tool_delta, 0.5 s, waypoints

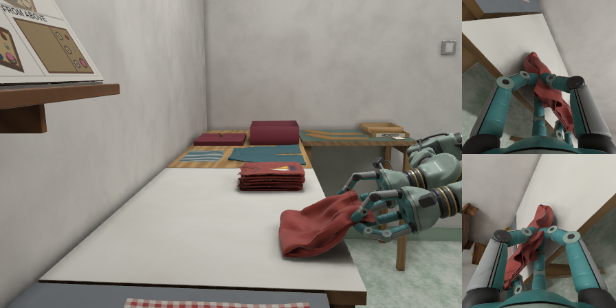R 263 296 902, -96 27 8, 27 96 -2, 3, tips 0 -11 144, 6 4 142, -8 6 143. L 252 296 751, -96 27 8, -27 -96 2, 4, tips 0 11 144, 8 -4 143, -9 -5 143. Base. Camera 368, 0 20 98, 100 2 0

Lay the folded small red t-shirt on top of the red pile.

R500406475444501500503t500516491i481489486m521487485 L501595478556499501501t500483490i481511487m520512485 B500500500
